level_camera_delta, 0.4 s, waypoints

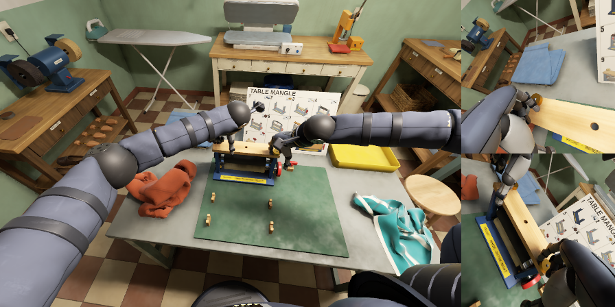R 171 504 415, 4 100 -8, -39 9 92, 49, tips 15 4 124, 17 92 125, 6 44 74, -10 40 66, -21 40 59. L -21 502 475, 6 100 -6, 61 -9 -79, 43, tips 15 -4 124, 16 -81 126, 6 -43 74, -10 -40 66, -21 -39 60. Base. Camera 709, 0 76 66, 100 0 0

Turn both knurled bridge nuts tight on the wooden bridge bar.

R512499519500500500499i498496500m500500500r500500500l500500500 L481502511500500501506t500501500i498486499m500500500r500500500l500500500 B500500500
